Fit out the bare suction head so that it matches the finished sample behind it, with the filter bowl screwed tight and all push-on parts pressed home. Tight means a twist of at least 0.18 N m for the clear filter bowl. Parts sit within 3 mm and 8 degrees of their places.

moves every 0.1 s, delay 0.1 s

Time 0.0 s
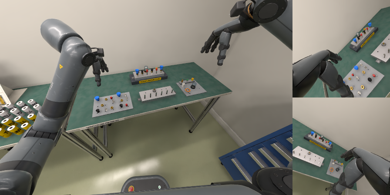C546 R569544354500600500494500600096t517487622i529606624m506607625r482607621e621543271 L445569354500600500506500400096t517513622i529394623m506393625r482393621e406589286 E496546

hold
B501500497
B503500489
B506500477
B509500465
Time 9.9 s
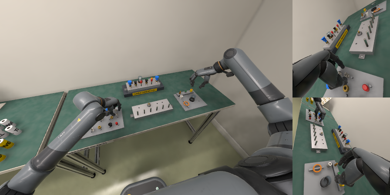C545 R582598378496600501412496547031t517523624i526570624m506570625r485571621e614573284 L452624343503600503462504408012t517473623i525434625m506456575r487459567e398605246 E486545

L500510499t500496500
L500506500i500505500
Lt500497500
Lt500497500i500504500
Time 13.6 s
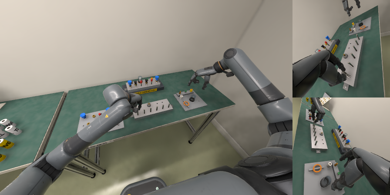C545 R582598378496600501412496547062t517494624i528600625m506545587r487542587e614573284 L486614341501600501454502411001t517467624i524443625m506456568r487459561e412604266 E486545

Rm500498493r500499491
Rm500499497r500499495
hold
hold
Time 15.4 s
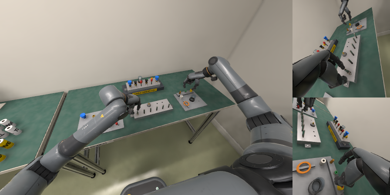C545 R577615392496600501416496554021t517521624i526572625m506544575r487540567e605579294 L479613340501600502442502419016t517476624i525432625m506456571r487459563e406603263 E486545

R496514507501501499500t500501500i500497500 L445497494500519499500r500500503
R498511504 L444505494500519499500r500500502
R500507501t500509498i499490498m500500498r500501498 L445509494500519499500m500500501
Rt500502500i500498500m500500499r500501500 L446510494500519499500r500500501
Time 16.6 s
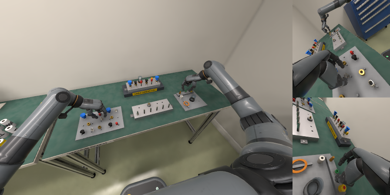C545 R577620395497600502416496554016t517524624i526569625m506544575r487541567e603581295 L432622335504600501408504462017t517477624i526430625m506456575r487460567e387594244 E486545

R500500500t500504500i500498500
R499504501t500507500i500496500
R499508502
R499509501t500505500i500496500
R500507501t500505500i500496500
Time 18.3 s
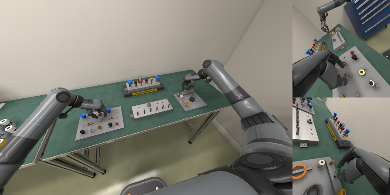C545 R570615392497600502416496555000t516535623i524558624m506544572r487541564e605581293 L432622335504600500408504462017t517477624i526430625m506456575r487460567e387593244 E486545

R454497477t502507499i499492498m500500497
R452500476t503507498m500500497r500500497e504505491
R451500476m500500497
R452499476m500500497r500501497
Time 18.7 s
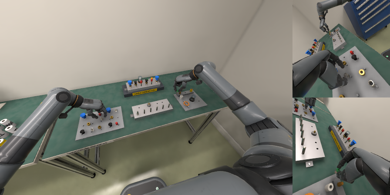C545 R551613382497600502416497555000t516535623i524557625m506544568r487541560e607583289 L432622335504600500408504462017t517477624i526430625m506456575r487460567e387593244 E486545

R452500476
R455501477m500500497r500501498
R458505477
R463509479
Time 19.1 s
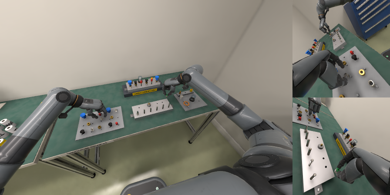C545 R531613372497600502416497555000t516535623i524557625m506544565r487542558e604587289 L432622335504600501408504462017t517477624i526430625m506456575r487460567e387593244 E486545

R474513485
R484513491500500501500t502506499i500494498m500501500r500501499
R493509496t502503499i500496498m500501501r500500501
Rm500500503r500500502
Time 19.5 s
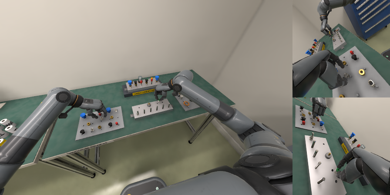C545 R521618366496600501416496555000t516535623i524557625m506544564r486542557e603590289 L432622335504600501408504462017t517477624i526430625m506456575r487460567e387593244 E486545

Ri500497499r500499503
R500500500t501504499m500500503r500499503
hold
R498502500498500501500
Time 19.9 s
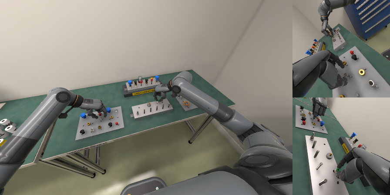C545 R521619366496600502416496555000t517534623i524558625m506544567r487541560e602590289 L432622335504600501408504462017t517477624i526430625m506456575r487460567e387593244 E486545

R497503500496500502500
R496504500496500502500
R497505500
R499506500
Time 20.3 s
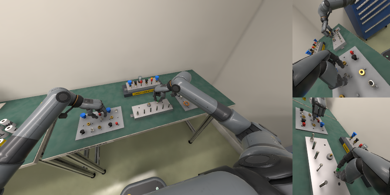C545 R519620366494600497416496555000t517534623i524558625m506544568r487541561e601591290 L432622335504600501408504462017t517477624i526430625m506456575r487460567e387593244 E486545

hold
R500499499t501504499i500495498m500499501
hold
hold
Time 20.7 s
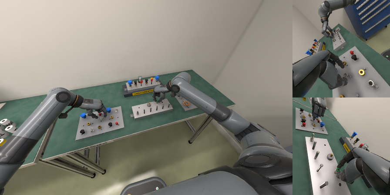C545 R519620366494600497416496555000t516534623i524557625m506544568r487541561e601591290 L432622335504600501408504462017t517477624i526430625m506456575r487460567e387594244 E486545

hold
hold
hold
Ri500497499
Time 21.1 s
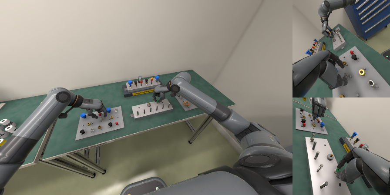C545 R519620366494600497416496555000t516534623i524557624m506544568r487541561e601591290 L432622335504600501408504462017t517477624i526430625m506456575r487460567e387593244 E486545

R500499500
hold
R501499500500500499500
R501501501501500498500
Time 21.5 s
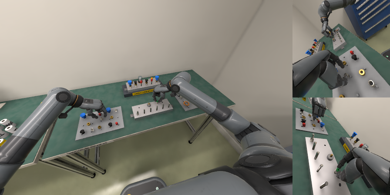C545 R519620366494600497416497555000t516534623i524557625m506544568r487541561e601591290 L432622335504600501408504462017t517477624i526430625m506456575r487460567e387593244 E486545

R501503501
R500504500
R500503499
hold
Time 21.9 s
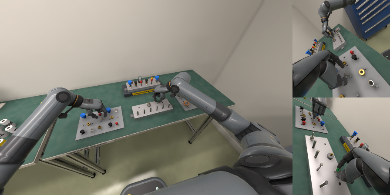C545 R519622366495600498416497555000t516534623i524557625m506544568r487541561e601591290 L432622335504600501408504462017t517477624i526430625m506456575r487460567e387593244 E486545

R500500500
hold
Rt501505499i500495499
R500503500t501506499i499494498m500501499
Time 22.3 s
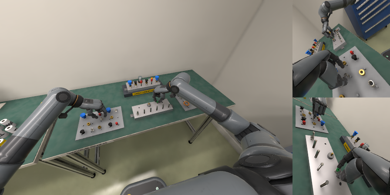C545 R519622366495600498416497555000t516534623i524557625m506544568r487541561e601591290 L432622335504600501408504462017t517477624i526430625m506456575r487460567e387593244 E486545

R500505500m500501498r500501499
R500507500r500501498
R500507500t502508498i500493498m500500498
R500500501500500500500t502510497i499492497m500500498r500501498
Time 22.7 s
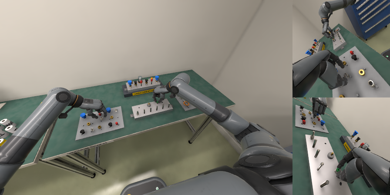C545 R519623367495600498416497555000t516534623i524556624m506545567r487542559e601592290 L432622335504600501408504462017t517477624i526430625m506456575r487460567e387594245 E486545

R500500500t502511497i499491497m500500497r500501498
hold
hold
Rt503510497i499491496r500500499
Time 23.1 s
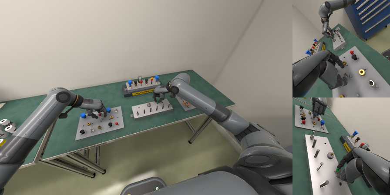C545 R519622366495600498416497555000t515536623i524556624m506545564r486543557e601591290 L432622335504600500408504462017t517477624i526430625m506456575r487460567e387593244 E486545

hold
Rt503509498i499491497 Lt500498500i500503500
R500501499499501500500t502504499i500496499 L500504500t500495500i499507500
R500500499499503500500t500499500i500501500r500500501 L499510501t500495500
R500500499500503500500i500501500 L499512501t500495500i499507500
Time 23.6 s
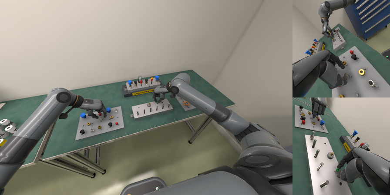C545 R519622366495600498418497557000t515535623i524557625m506544564r486543557e601592290 L432624335504600500408504462011t517473624i525436625m506456575r487460567e387594244 E486545

R500501499500502500500t500498500i500502500 L500510501t500496500i499507499
R500499500t500498500i500502500 L500506500t500496500i499507499
R500498500t500496500i500504500 Lt500496500i499507500
R508493504500497500500t502489500i501510500m500499505r500498504 Lt500495500
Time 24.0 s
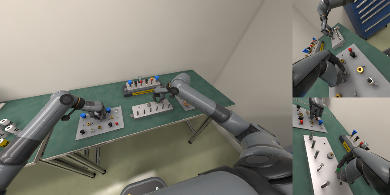C545 R519622366495600498419497558003t515533623i525559625m506544564r486543557e601592289 L432627335504600501408504462003t517469624i524443625m506456575r487460567e388595244 E486545

R519488510501494500500i501510500m500500506r500498506 Lt500498499i500501499
R530488517501490500500i501508500m500501507r500498507 Lt501495498i500505497m500500499r500500499
R538491522501486500500m500500506r500499505 Lt501492497i499507496m500500497r500500497
R541493525501484500500m500500505r500499503 L500497500
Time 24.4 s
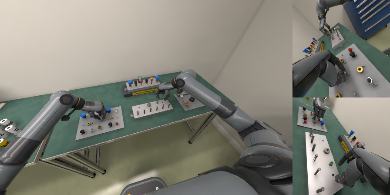C545 R531618373496600498411497546018t516523623i526569625m506545571r487541564e603587291 L432626335504600501408504462001t516468623i524444624m506456574r487460566e388595244 E486545

R540495524500484500500r500500502 L500492500m500500497r500500497
R541495524500484500500m500500502 L511487501500497500500t502493499i499507498m500500497r500500497
R540494524501484500500r500500501 L526485503500493500500m500500497r500500497
R539495523501484500500 L538486504500489500500m500500497r500500497
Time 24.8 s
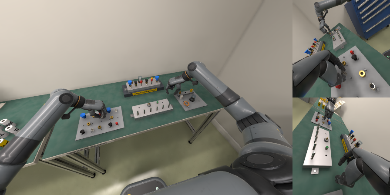C545 R549615383495600498403496523018t516523623i526570625m506544574r487540566e601581298 L437622336504600501410504457000t515467623i524444625m506456570r487460562e388595245 E486545

R538498522501485499500 L546487505500485500500
R533502518501489499500 L550487507500484500500t503493498m500500497r500500497
R525505513501493499500 L551487507501484500500
R515506507 L552488507501483500500
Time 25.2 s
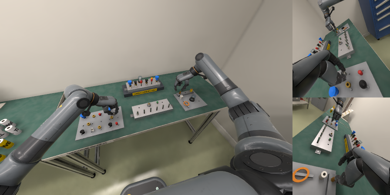C545 R562616391496600498400496506018t516522623i526570625m506544575r487540567e594577306 L457616339503600501422503438000t516467623i524444625m506456567r487460559e393598252 E486545

L552488507500483500500i499508497m500500497r500499498
L551487506500483499500
L549486506501483499500
L547487505501484500500m500499499r500498499
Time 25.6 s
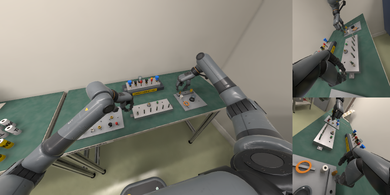C545 R564617391496600499400496505018t516522623i526570625m506544575r487540567e594576307 L479611342503600502440504420000t516467623i524444625m506456564r487459557e404600264 E486545

L545490505500486500500
L536497505500489500500
L524506503501494500500
L511508501
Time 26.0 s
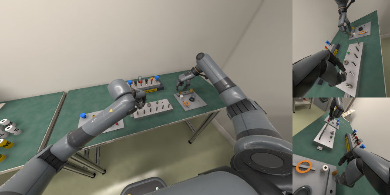C545 R564617391496600499400496506018t516522623i526570625m506544575r487540567e593576307 L494609344502600503453503412001t516467623i524444625m506455563r486457556e415601272 E486545

L503504500
hold
hold
hold
